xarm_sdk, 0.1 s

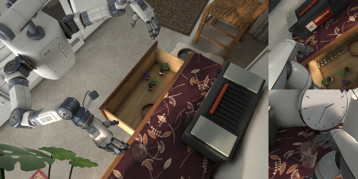R 660 -136 376, 41 45 -80, 86 -48 17, 96, tips 15 -9 124, 21 102 125, 4 102 125, -12 103 122, -28 101 104. L 474 280 467, 0 0 -100, -100 0 0, 96, tips 15 12 123, 21 -106 124, 4 -106 125, -13 -107 122, -28 -104 102. Camera 804 -212 1053, -29 35 -89, 81 58 -3
right.set_servo_cartesian([659.7, -136.5, 375.6, 168.2, -35.7, 67.8])
right.set_gripper_position(848)
right.move_thumb(15.1, -8.6, 123.8)
right.move_index(21.0, 102.1, 124.8)
right.move_middle(4.0, 102.4, 125.2)
right.move_ring(-12.4, 102.8, 121.7)
right.move_little(-27.5, 100.7, 104.3)
left.set_servo_cartesian([474.3, 280.0, 466.9, -180.0, 0.0, -90.0])
left.set_gripper_position(850)
left.move_thumb(15.0, 12.0, 123.1)
left.move_index(21.1, -105.7, 124.2)
left.move_middle(4.0, -106.2, 125.3)
left.move_ring(-12.6, -106.9, 121.5)
left.move_little(-28.2, -104.4, 102.2)

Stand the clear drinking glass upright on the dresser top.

right.set_servo_cartesian([689.9, -144.1, 365.0, 166.5, -43.1, 64.3])
right.set_gripper_position(850)
right.move_thumb(15.1, -8.5, 123.8)
right.move_index(21.1, 102.1, 124.8)
right.move_middle(3.9, 102.0, 125.3)
right.move_ring(-12.5, 103.3, 121.7)
right.move_little(-28.1, 101.5, 104.2)
left.set_servo_cartesian([474.2, 280.0, 466.8, -180.0, 0.0, -90.0])
